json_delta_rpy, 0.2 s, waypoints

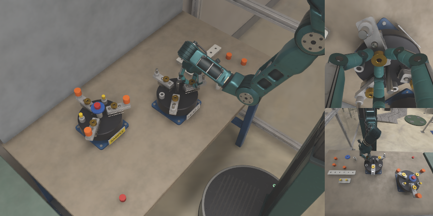R 456 -91 137, 0 0 -100, 3 100 0, 23, tips 0 -19 153, 17 10 152, -17 10 152. Camera 120 824 1221, 28 -53 -80, -88 -48 1

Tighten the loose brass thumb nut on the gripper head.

{"arm": {"position": {"x": -0.6, "y": 0.8, "z": 0.9}, "rotation": {"roll": -0.3, "pitch": 0.4, "yaw": -10.0}, "grip": 0.05, "thumb": {"thumb_x": 0.0, "thumb_y": 10.3, "thumb_z": -4.9}, "index": {"index_x": -12.1, "index_y": -7.5, "index_z": -6.4}, "middle": {"middle_x": 11.5, "middle_y": -6.7, "middle_z": -6.3}}}
